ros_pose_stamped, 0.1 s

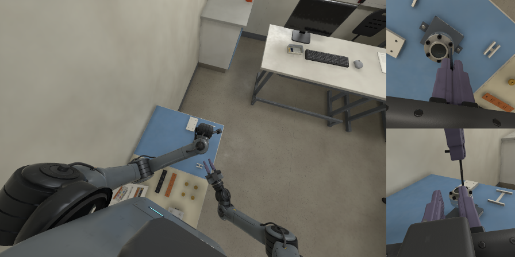R 308 -20 181, 61 79 0, 79 -61 0, 24. L 404 65 214, 0 0 -100, -84 -55 0, 4. Base. Camera 207 25 1013, 29 16 -94, 47 -88 0
right_pose: {position: {x: 0.3085, y: -0.0202, z: 0.1809}, orientation: {x: -0.636, y: -0.310, z: -0.635, w: 0.311}}
right_gripper: {position: 0.0237}
left_pose: {position: {x: 0.4041, y: 0.0647, z: 0.2139}, orientation: {x: 0.880, y: -0.474, z: 0.002, w: 0.001}}
left_gripper: {position: 0.0044}
base: {forward: 0.0000, left: 0.0000, turn_left: 0.000}

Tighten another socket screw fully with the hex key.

right_pose: {position: {x: 0.3086, y: -0.0203, z: 0.1810}, orientation: {x: -0.636, y: -0.310, z: -0.635, w: 0.311}}
left_pose: {position: {x: 0.4041, y: 0.0646, z: 0.2139}, orientation: {x: 0.960, y: -0.281, z: -0.001, w: -0.002}}
left_gripper: {position: 0.0000}
base: {forward: 0.0000, left: -0.0002, turn_left: 0.000}
